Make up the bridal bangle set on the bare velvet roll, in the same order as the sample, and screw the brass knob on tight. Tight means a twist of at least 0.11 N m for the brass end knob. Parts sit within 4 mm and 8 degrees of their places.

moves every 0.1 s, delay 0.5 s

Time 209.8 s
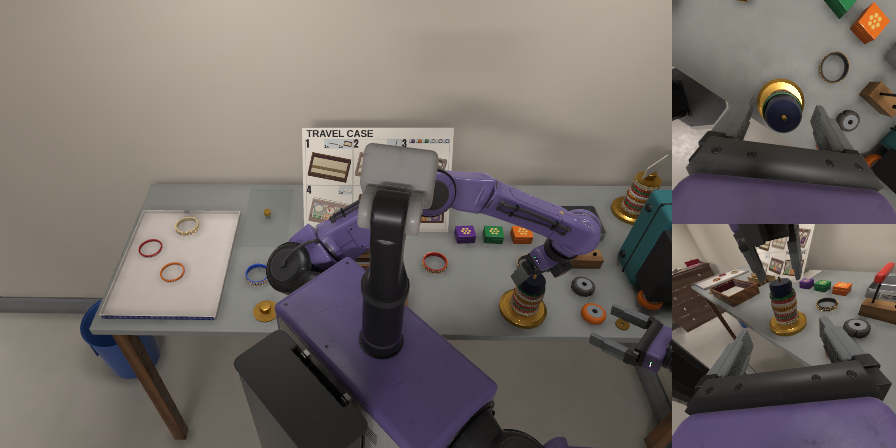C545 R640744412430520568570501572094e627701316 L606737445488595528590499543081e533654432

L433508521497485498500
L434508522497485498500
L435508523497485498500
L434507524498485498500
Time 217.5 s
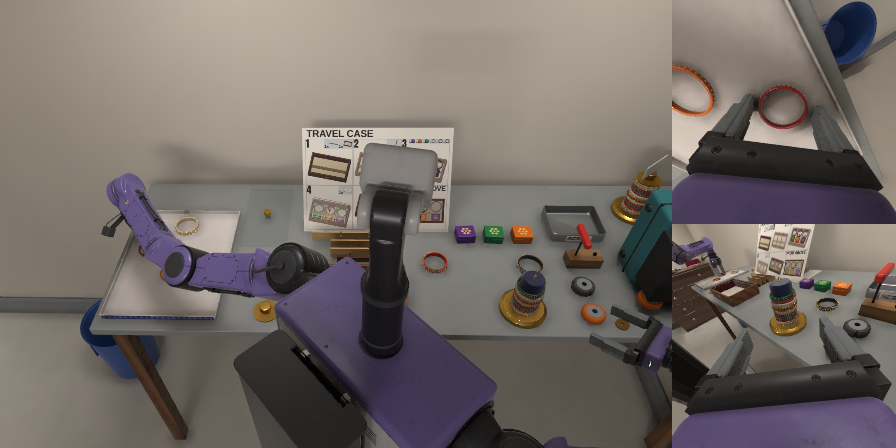C545 R640744412430521568570501572094e627701316 L359772498500600500432500574080e412717434

hold
L500500500500500500497
hold
L500500500500500500497
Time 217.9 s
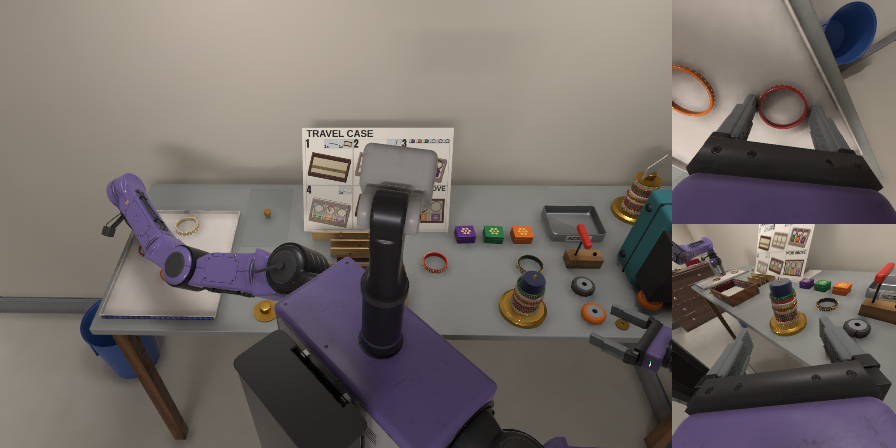C545 R640744412430521568570501572094e627701316 L359771499500600500432500574074e412717434

hold
hold
hold
hold
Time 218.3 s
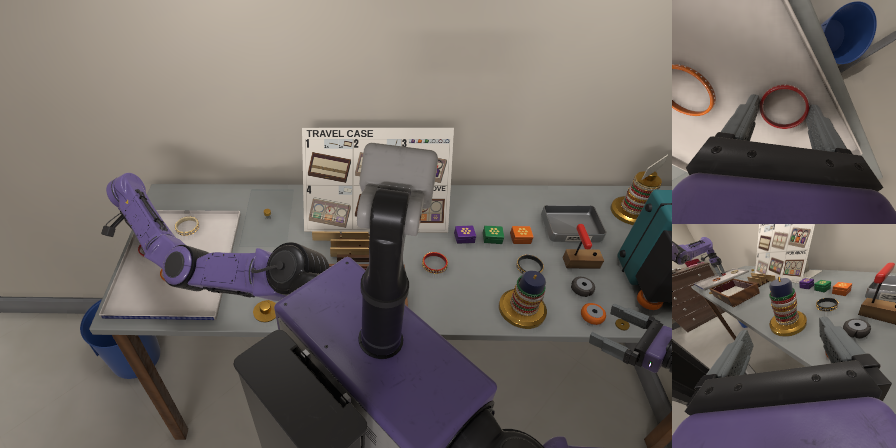C545 R640744412430521568570501572094e627701316 L359771499500600500432500574068e412717434

L501497500
L501492500
L501483499
L501474499
L503463500e496492497
L508456501500501500500e496492496
L523458501500505500500
L539465499500508500500
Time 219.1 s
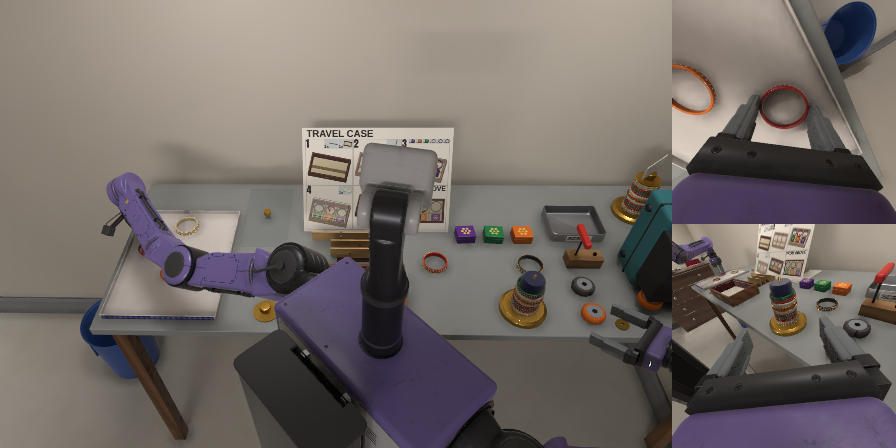C545 R640744413430521568570501572094e627701316 L359770499500600500432500574067e411716433

L553476499500511500500
L560484499499513500500e496506476
L565490500499514499500e497504479
L567492499499515499500e497501482
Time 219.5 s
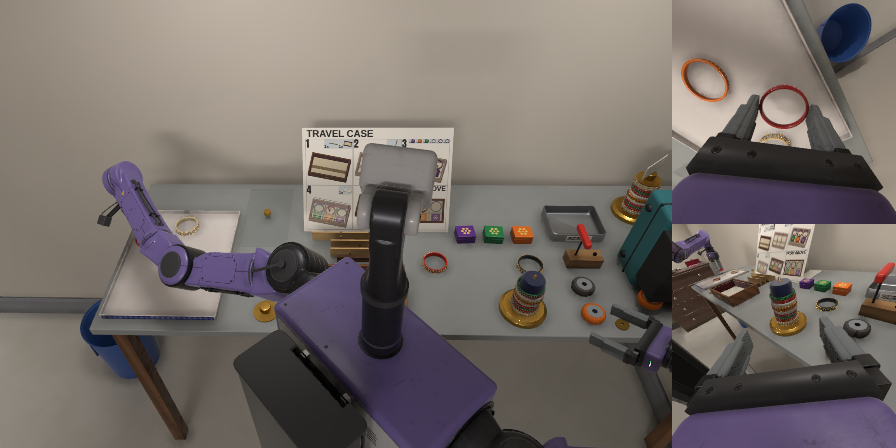C545 R640744412430521568570501572094e627701316 L361758499500600501433499574067e410714431

L566492498499515499500e496496484
L565492496499514498500e496494488
L565491497499514498500
L565491498499514498500
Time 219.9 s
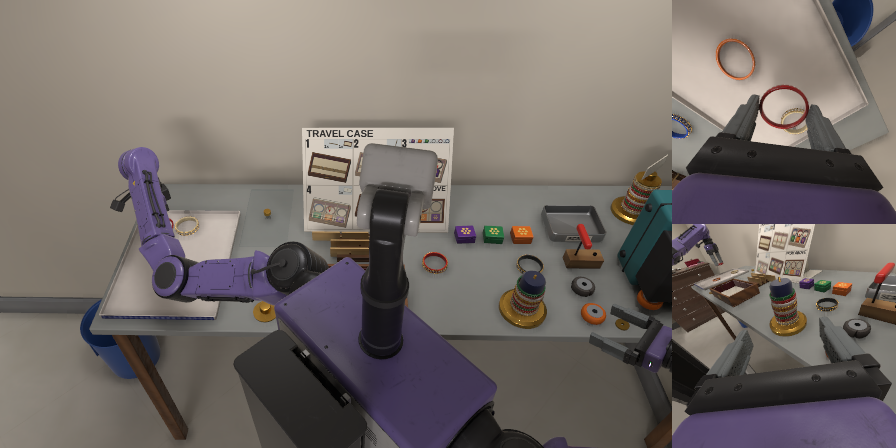C545 R640744412430521568570501572094e627701316 L378749499498600501443498582067e408716422

L565492499499515499500
L565492499500514499500e498491507
L565491498500514499500e499491511
L566491498500514499500e500490516
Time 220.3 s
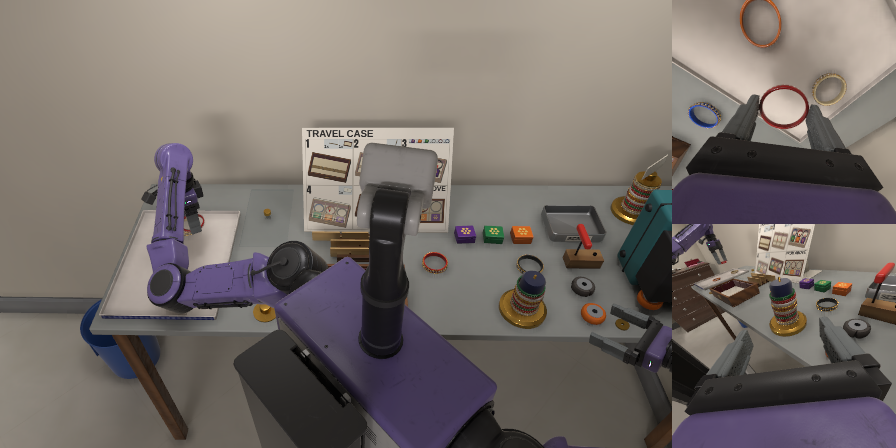C545 R640744412430521568570501572094e627701316 L397747498498600501456498590067e407715418

L565490498499515499500e501488521
L565489499499515499500
L565489499499514499500
L566491498500514499500
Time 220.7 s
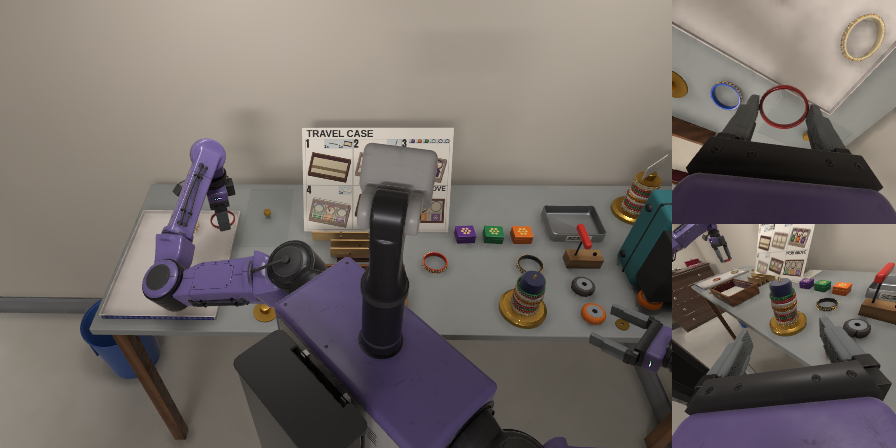C545 R640744412430521568570501572094e627701316 L422743498499600501473499596067e406711419

L567494496500514499500
L567495494500514499500
L567497491500515499500
L567498489500515499500
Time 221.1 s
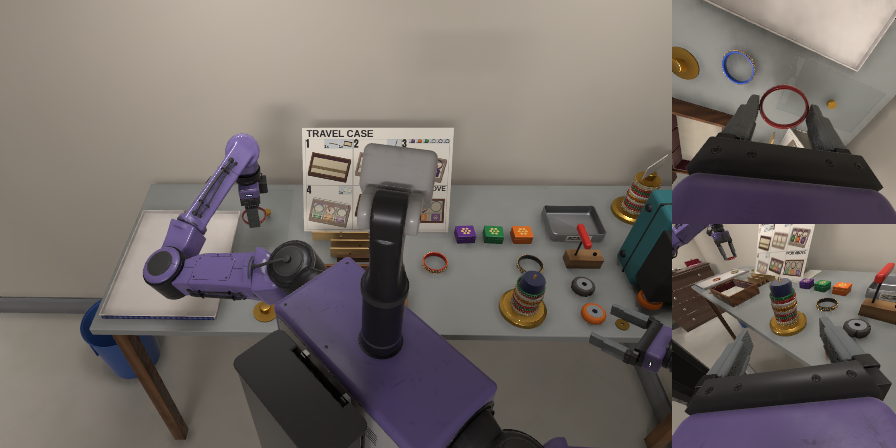C545 R640744412430521568570501572094e627701316 L444739498499600501490499599067e407706427

L566498489500515499500
L565497489500514500500
L565497489500514500500
L566496489500514499500
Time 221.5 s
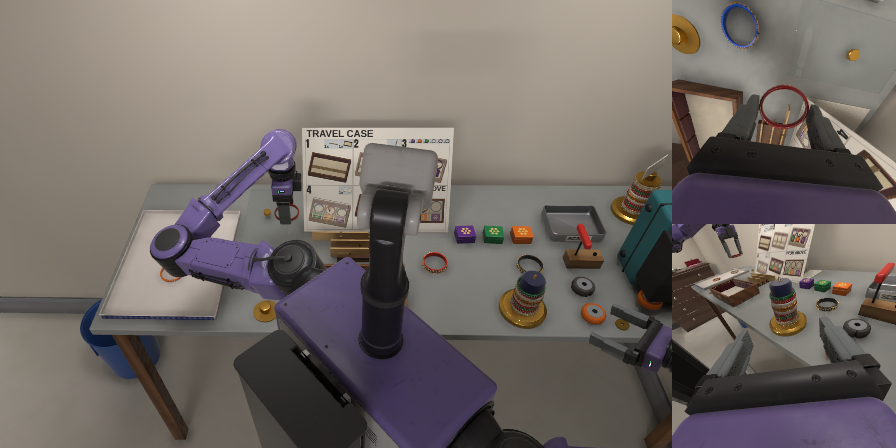C545 R640744412430521568570501572094e627701316 L466737496500600501506499600067e410702440

L566496489500514499500
L565495489500514499500
L565496489500514499500
L565495488500514499500
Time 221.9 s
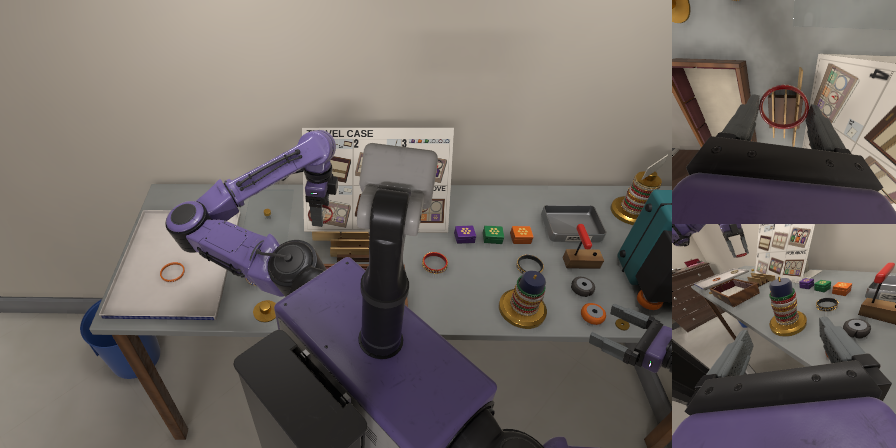C545 R640744412430521568570501571094e627701316 L485737493500600501521499598067e416698450

L564494485500514499500
L563493480500514499500
L561494474500513499500
L559495471500512499500
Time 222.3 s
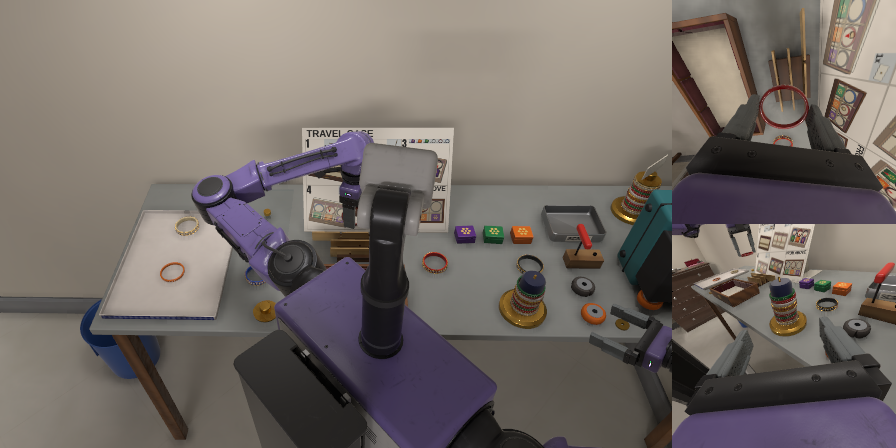C545 R640744412430521568570501571094e627701316 L510735489499600501539500592067e433691468

L557496470500512499500
L556496470500512499500
L557496468500512499500
L558496466500512499500e560491500
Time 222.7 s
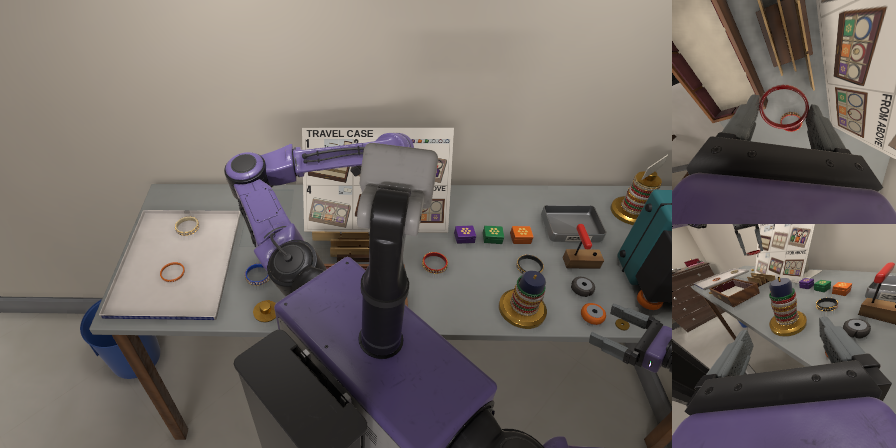C545 R640744413430521568570501571094e627701316 L532733484499600500553500585067e451684477

L559496467500512499500e561493496
L559496469500513499500e560496492
L558495470500513499500e559497488
L558495469500512499500e560498483
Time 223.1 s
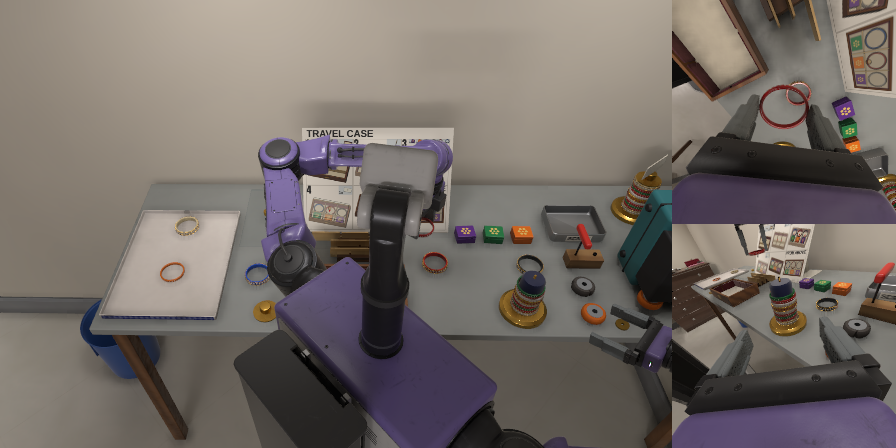C545 R640744413430521568570501571094e627701316 L551732474499600500565500576067e470679480

L559495469500512498500e558498479
L559495469501512498500e559500474
L559496468501512499500e557502469
L558497468500512499500e555504465
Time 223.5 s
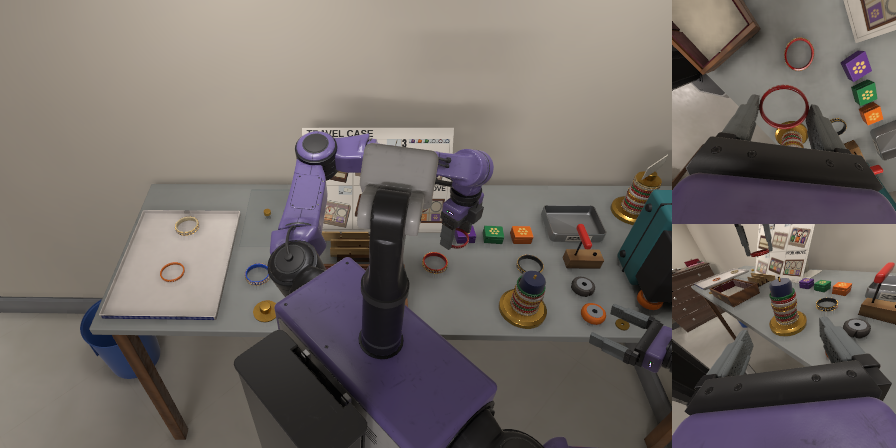C545 R640744412430521568570501571094e627701316 L571731463499600500575501566067e491676478

L552503470500511499500e548508465
L544511474500509498500
L529520483501506498500
L517525491
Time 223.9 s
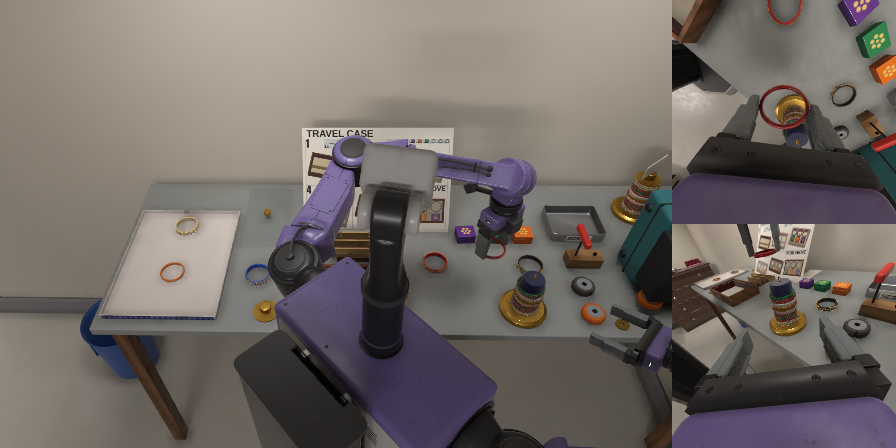C545 R640744412430521568570501571094e627701316 L588730454500600500583500556067e506676473

L507523497500502499500
L502517500
L500509501
hold
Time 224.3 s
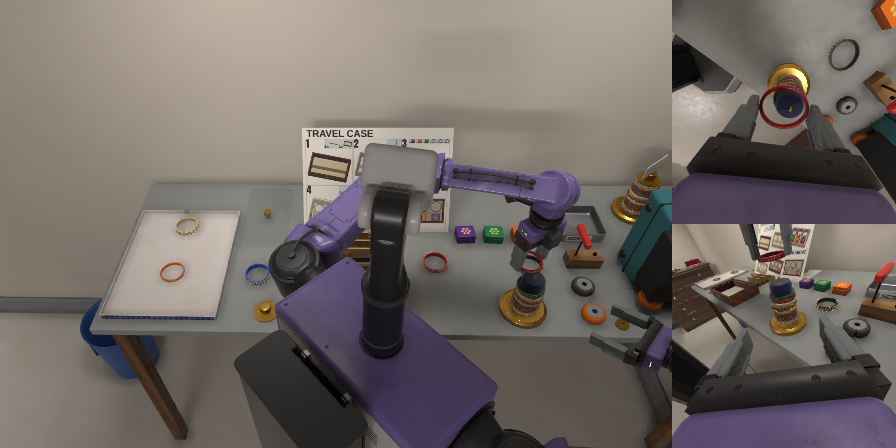C545 R640744412430521568570501571094e627701316 L607731443499600500590501544067e526679459

hold
hold
hold
hold
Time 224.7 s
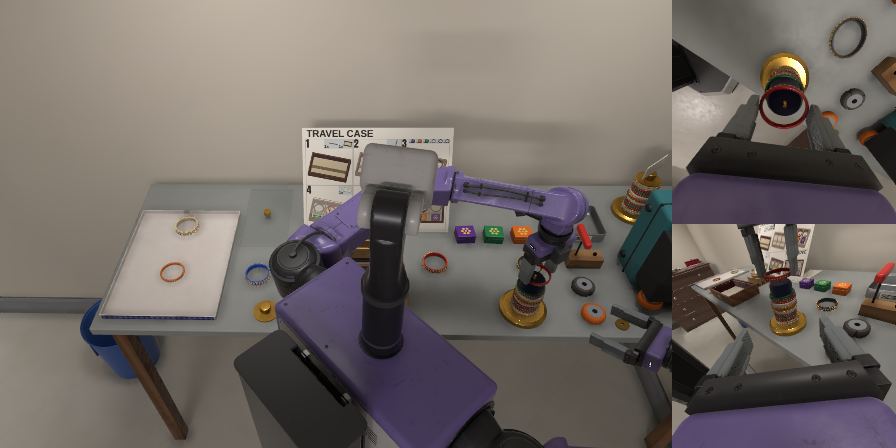C545 R640744413430521568570501572094e627701316 L610739441500600500591500542067e528682458

L500500500
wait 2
L500501500
L500503500
L500505500
L500507500
L500508500
L500509500
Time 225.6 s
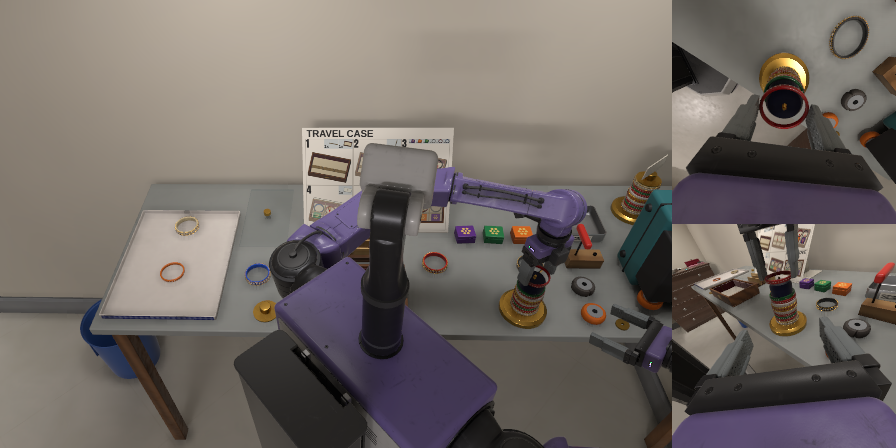C545 R640744412430521568570501572094e627701316 L610739441500600500591500542067e528683459

L500511500
L499512499e501509501
L499511499
L499509500
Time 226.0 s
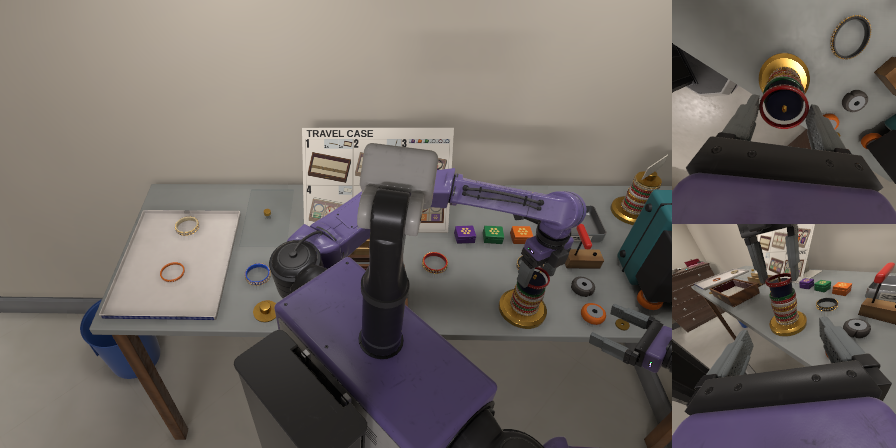C545 R640744412430521568570501572094e627701316 L610741441500600500591500542067e528683459

hold
L500504500
L500502500
hold
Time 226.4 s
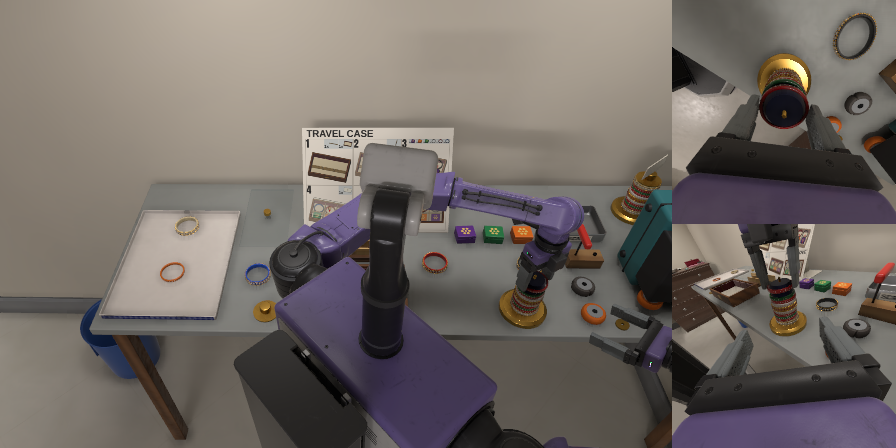C545 R640744412430521568570501571094e627701316 L610745441500600500591500541067e528686459

hold
L500500500500500500516
hold
hold
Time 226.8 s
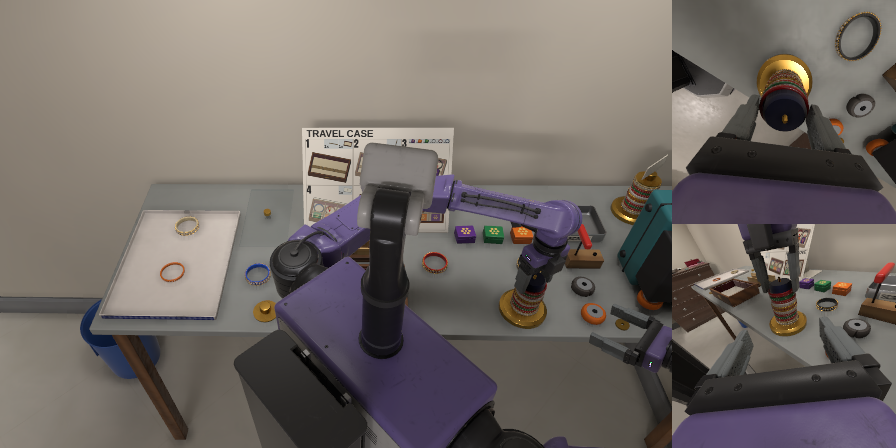C545 R640744412430521568570501572094e627701316 L610747441500600500591500542067e528687459

hold
hold
hold
L499495501
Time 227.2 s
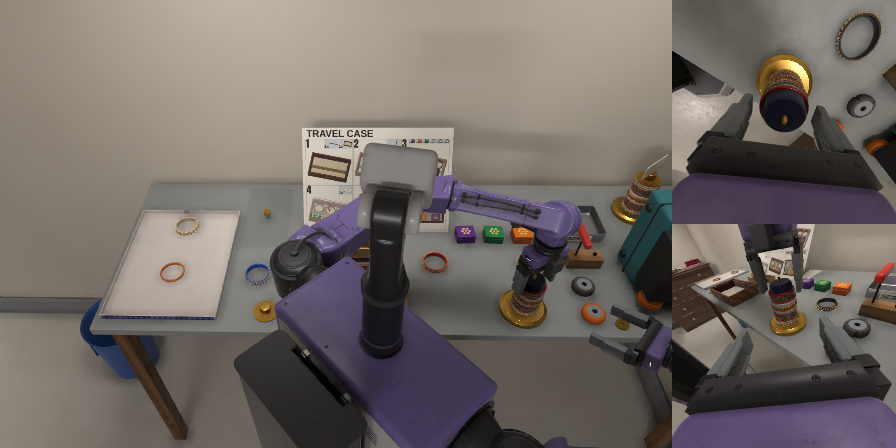C545 R640744412430521568570501572094e627701316 L610747441500600500591500542083e528687459

L500489501
L500478501
L498468501500499500500
L487463507500497500500e486481510
L472464514500494500500e474481521
L457476523500491500500e459486532
L446488529500489500500e450490536
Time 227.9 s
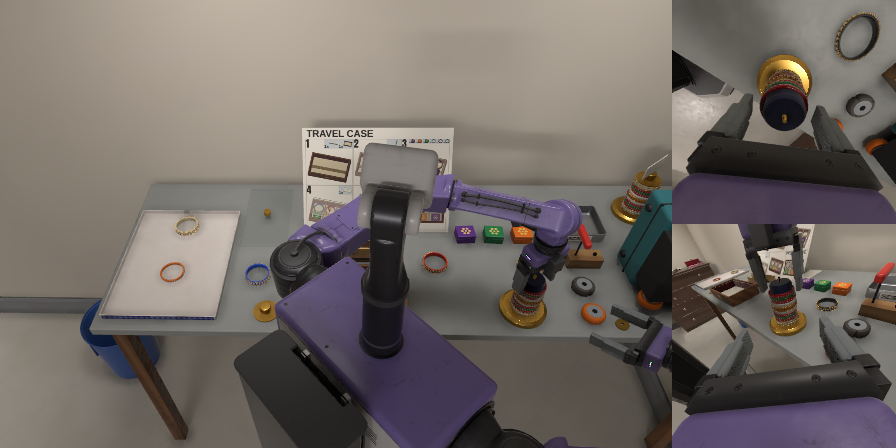C545 R640744412430521568570501572094e627701316 L610746441500600500591500542083e528686459

L440499531500488501500e444494535
L438504530500488501500e439497532
L438506529500488501500e439501527
L439506528499488501500
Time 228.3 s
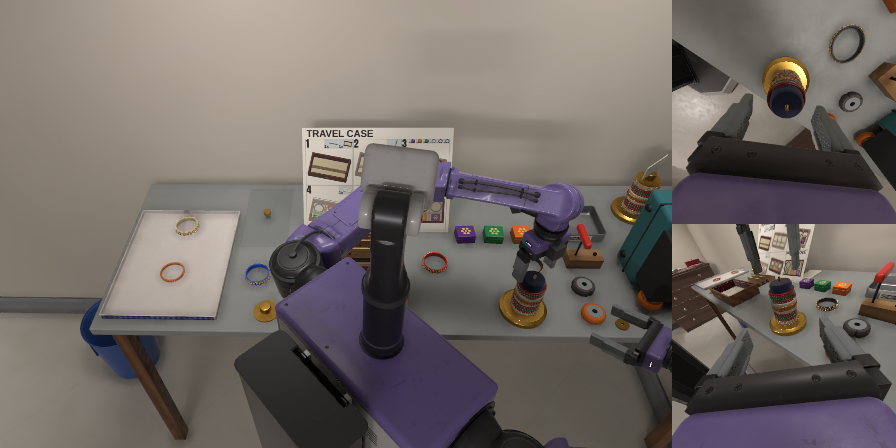C545 R640744412430520568570501572094e627701316 L605733444501600501589499545083e521679465

L439506528499488501500
L439505529499488501500
L439504530500487501500e438505507
L440504531500487502500e439508503
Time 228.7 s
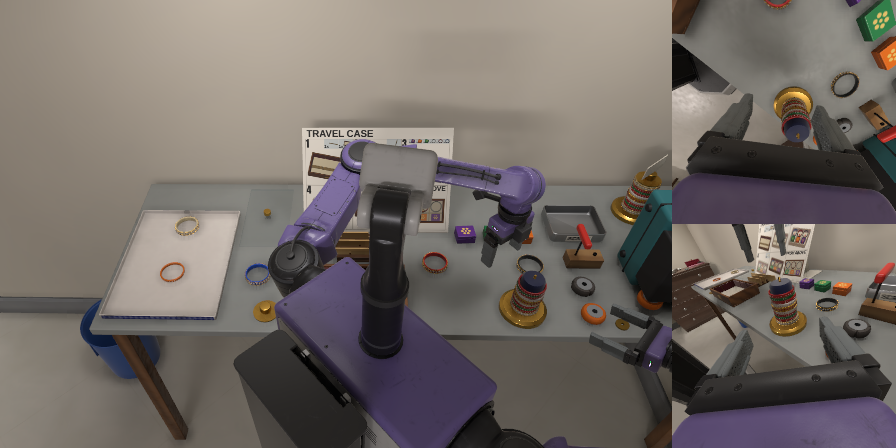C545 R640744413430520568570501572094e627701316 L585732454502600501582498557083e500677476

L441505533500487501500e439513499
L442506533500488501500
L442506532500488501500
L440505529500488501500
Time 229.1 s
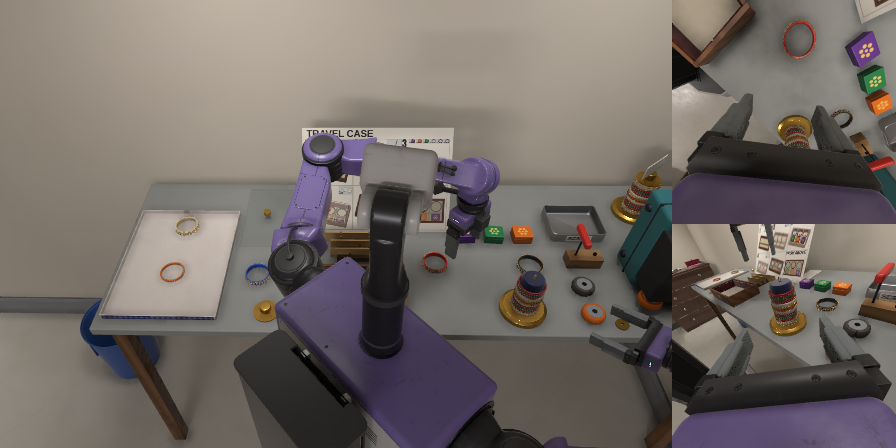C545 R640744412430520568570501572094e627701316 L567734463502600501574498567083e484678480

L438505527500487501500
L435506525500487501500
L435506520499486501500
L435505516499486501500
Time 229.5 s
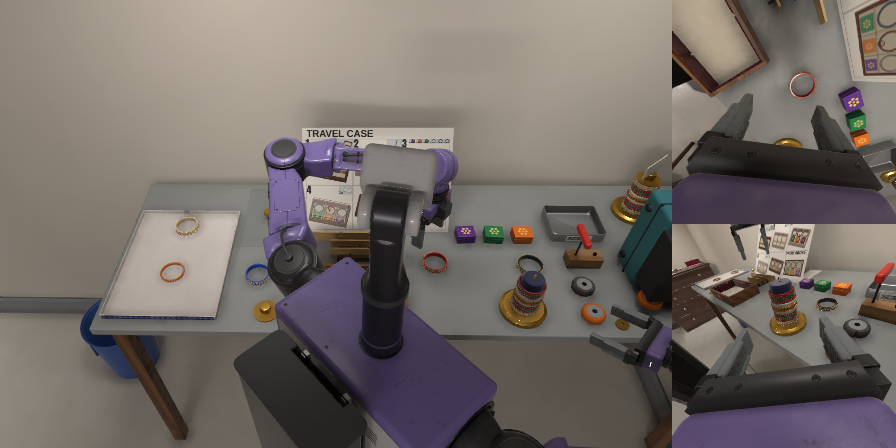C545 R640744412430521568570501572094e627701316 L545735475502600501562498578083e458683479

L434505512500485501500
L433504511500485501500
L433503510500485501500
L433503511500485501500e463517455
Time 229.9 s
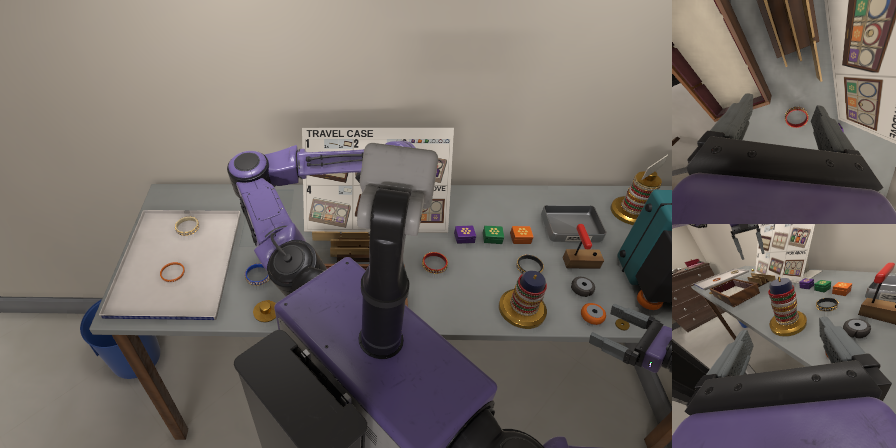C545 R640744412430520568570501572094e627701316 L524737484501600501550498587083e438689471

L432503511500485501500
L431504511500484502500
L431505511500485502500
L431505511499485501500
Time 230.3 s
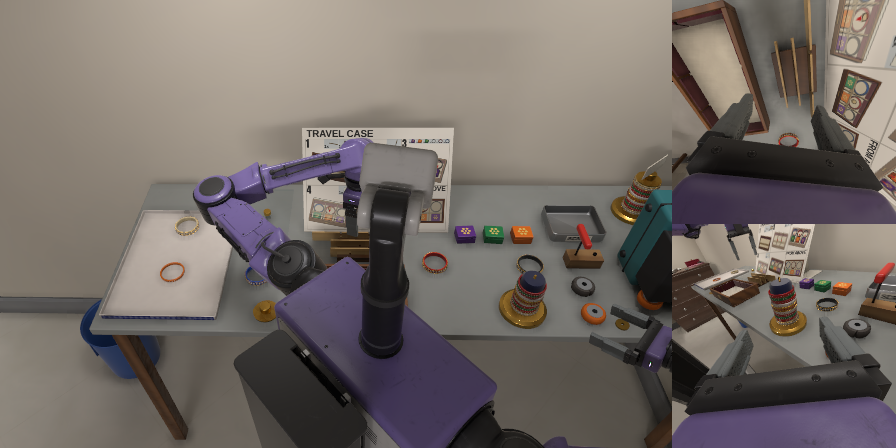C545 R640744412430520568570501572094e627701316 L502738488502600501535499594083e422697458

L432506512499484501500
L432507513500484501500
L434508516500483501500e493512473
L435509519500483501500
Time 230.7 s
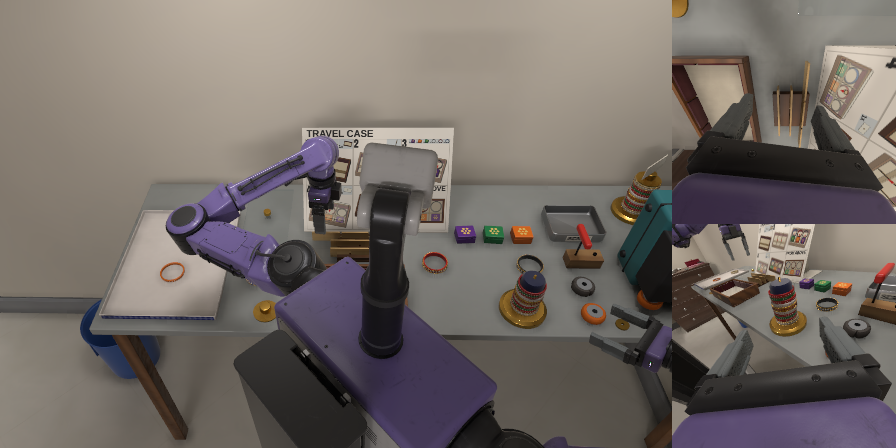C545 R640744412430520568570501572094e627701316 L482739491501600501520499598083e413701446

L437509521500482501500
L437508522500482501500
L438509521500482501500e501508496
L438509519500482501500e502509499
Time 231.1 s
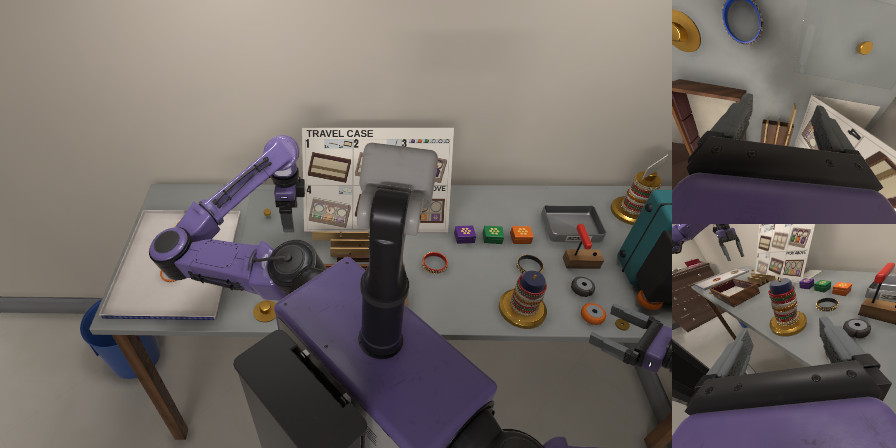C545 R640744412430521568570501572094e627701316 L457741496501600501499499600083e407706430

L437510519500482501500
L435509519500482501500
L434509519501482501500
L434510519501482501500e506504515
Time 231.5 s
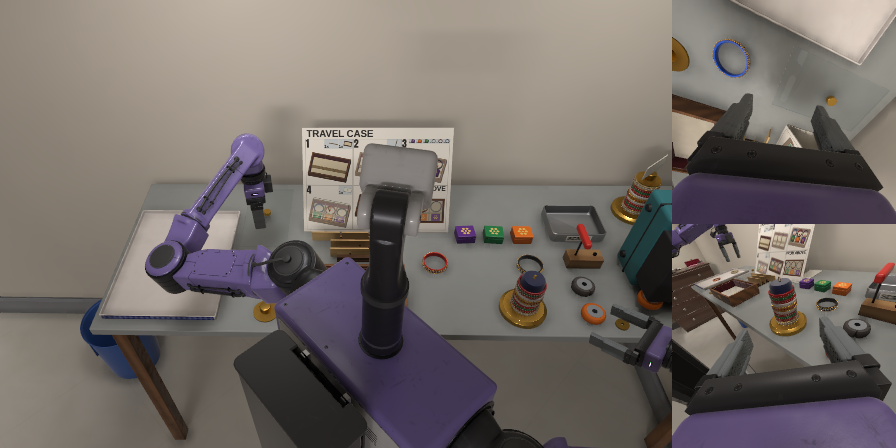C545 R640744412430521568570501572094e627701316 L436744503500600500479500598083e407708426

L435509519501482501500e508503521
L438509519500482501500e510499526
L443517519500484501500
L450526517501486501500
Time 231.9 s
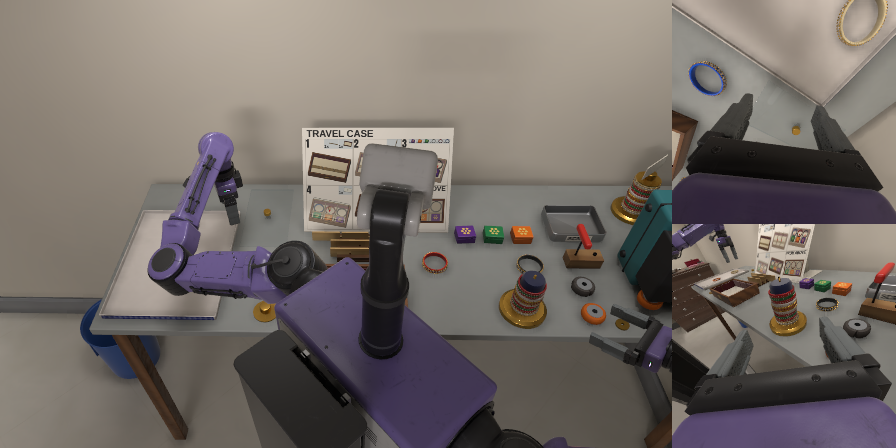C545 R640744412430521568570501571094e627701316 L415747509500600500459500591083e408710429

L466534512501490502500
L481535507
L493529502
L498521500
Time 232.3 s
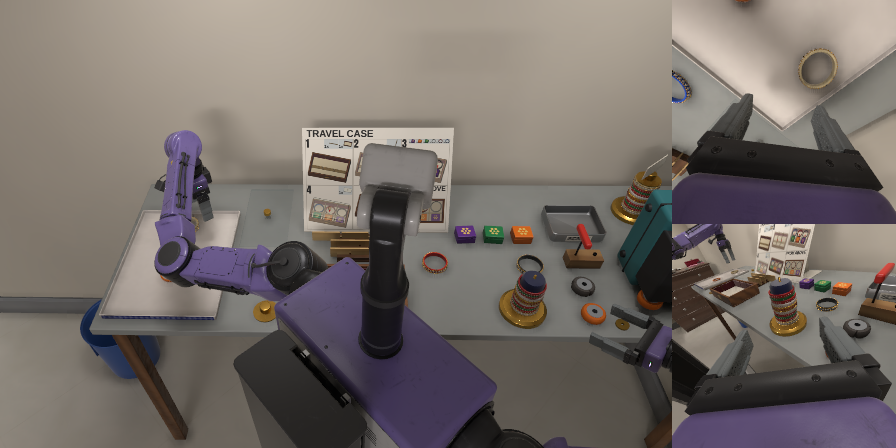C545 R640744412430521568570501571094e627701316 L395750515501600500443500582083e410710434

hold
L500505500
hold
hold
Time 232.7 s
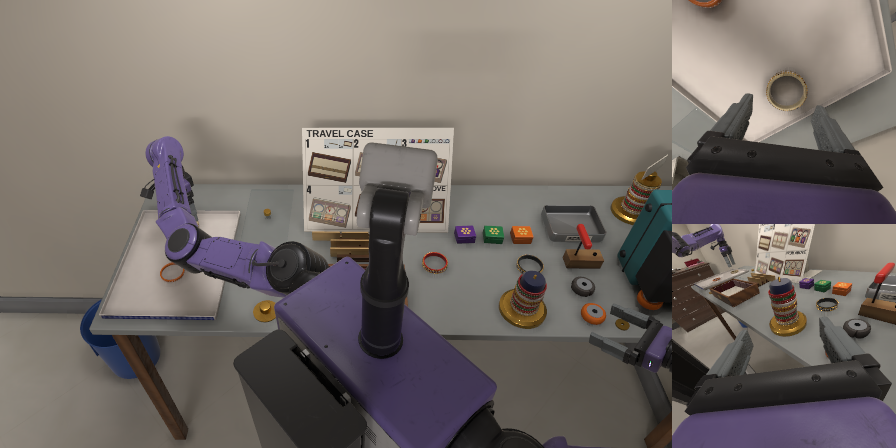C545 R640744413430521568570501571094e627701316 L382761520500600500432500573083e413710442

hold
L500501500
L500503500
L500506500e502505501
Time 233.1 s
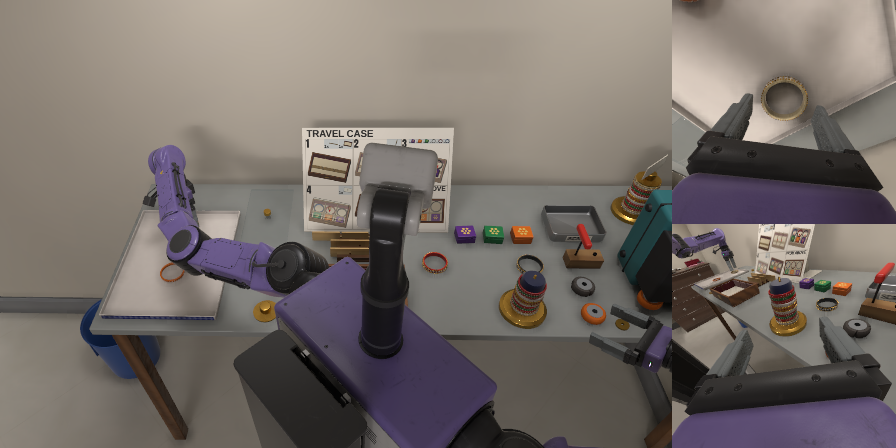C545 R640744412430521568570501572094e627701316 L382765520499600501432499573083e413711442

L500508500
L500509499
L500509499
L500509499
L499509499
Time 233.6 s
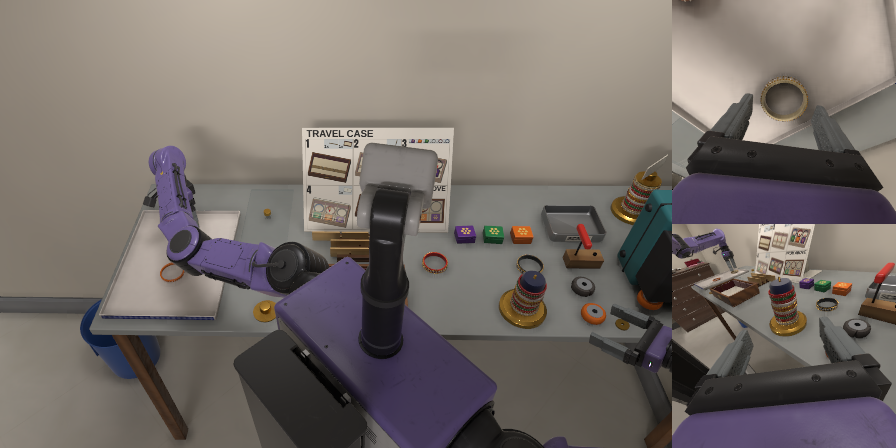C545 R640744412430521568570501572094e627701316 L382766520499600501432499573083e414711442

L499508500
L499506500
hold
hold
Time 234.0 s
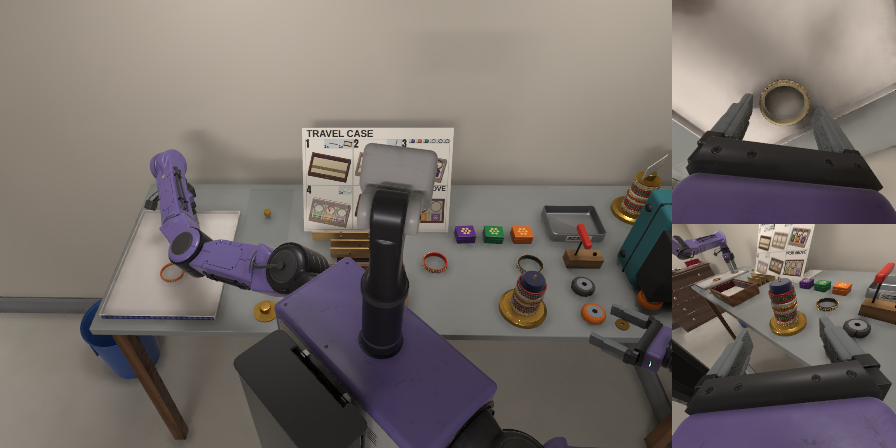C545 R640744412430521568570501572094e627701316 L382769519499600501432499573083e414713442

hold
L500500499500500500497
L500500500500500500496
L500500500500500500497
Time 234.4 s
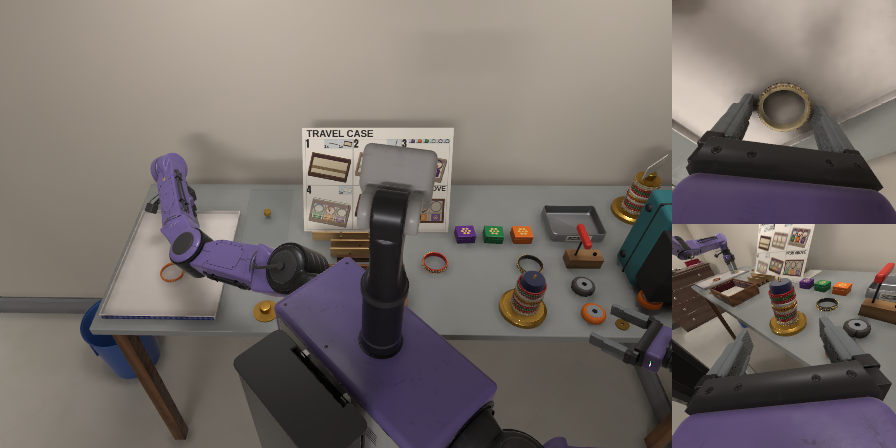C545 R640744413430521568570501572094e627701316 L382772519499600501432499573083e414714442

hold
L500499500500500500497
hold
L500499500500500500497
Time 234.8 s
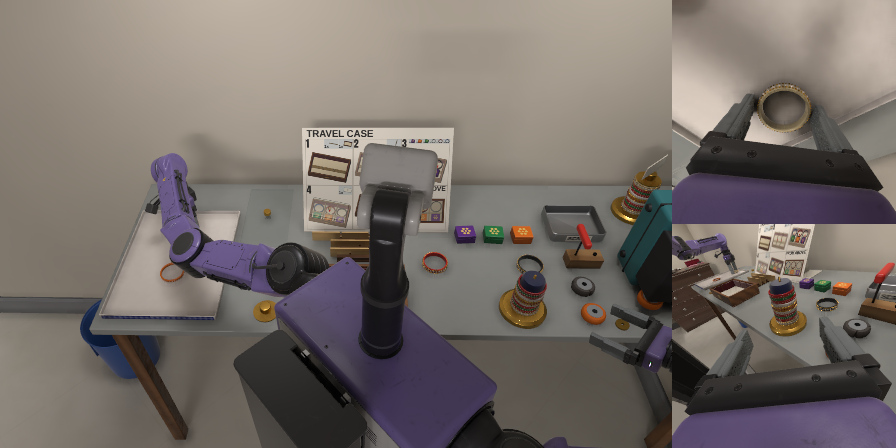C545 R640744412430521568570501572094e627701316 L382772519499600501432499573079e414714442

L500500500
L500500500500500500497
hold
L500500500500500500497
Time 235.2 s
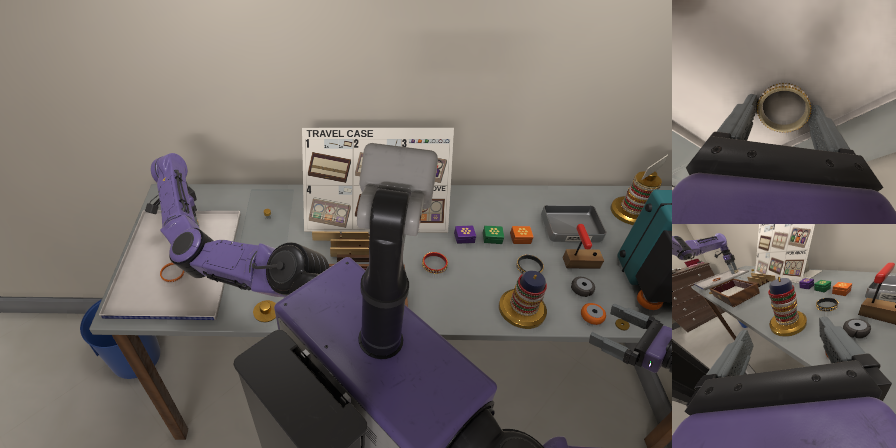C545 R640744412430521568570501572094e627701316 L382772519499600501432499573074e414714442

hold
hold
L500500500500500500496
L500500500500500500508
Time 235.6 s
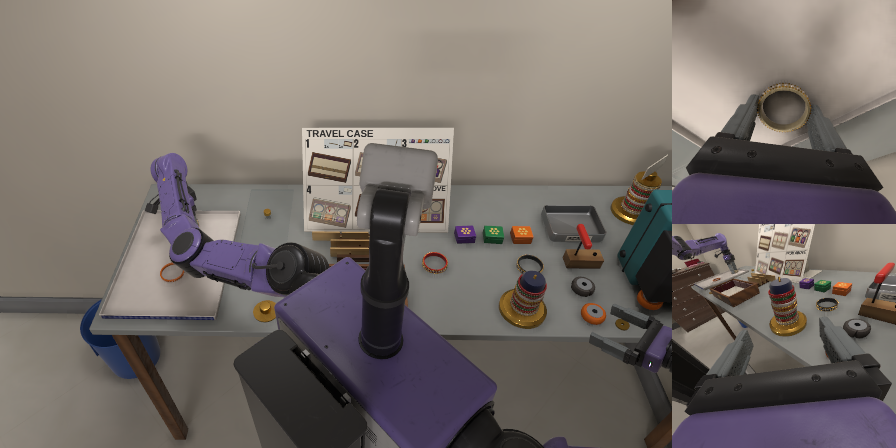C545 R640744412430521568570501572094e627701316 L382772519499600501432499573068e414713442

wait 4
L500497499
L500493499
L500483499
L500473499e497494500
L503461499500501500500e496492498
L507453497500502500500e495491496
L522454493500506500500
L537462487499510500500
L551474482499514500500
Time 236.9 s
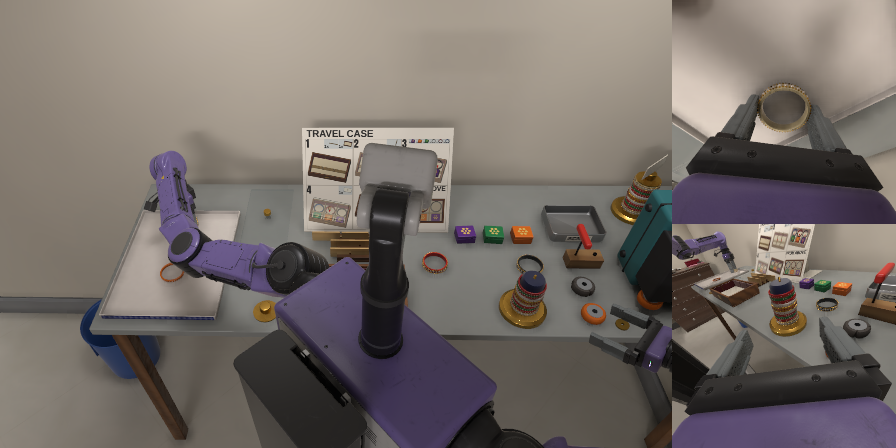C545 R640744413430521568570501572094e627701316 L382767519499600501432499573068e414712441

L558484479499516499500
L562490478499518499500e492503476
L564493478499518499500e494502480
L565493479499518499500e495498486
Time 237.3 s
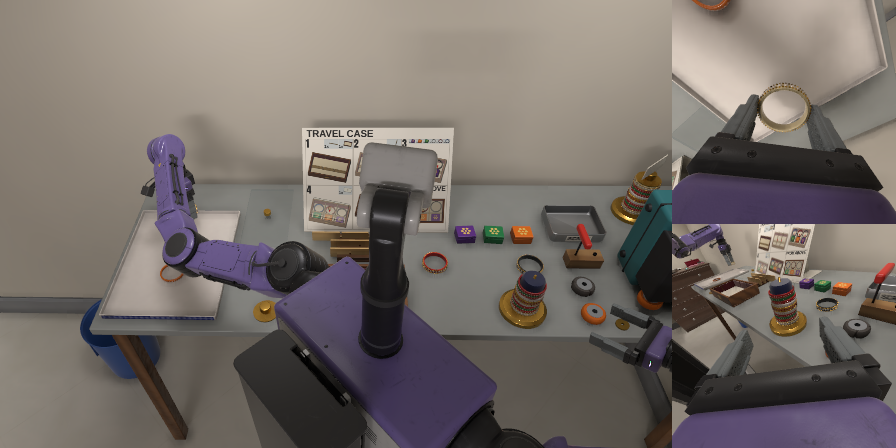C545 R640744413430521568570501572094e627701316 L386753518499600501435498576068e412710440

L565492480499518499500e496495490
L564490480499518499500e497493495
L562488479499518499500e497492497
L561488479499518499500e498491502
